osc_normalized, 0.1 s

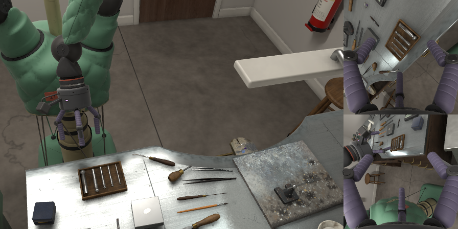R 390 -228 230, 65 58 -49, 50 -81 -29, 102. L 528 19 138, 57 0 -82, -41 -86 -29, 98. Camera 1108 7 873, -61 29 -74, 31 95 11

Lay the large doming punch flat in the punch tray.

done
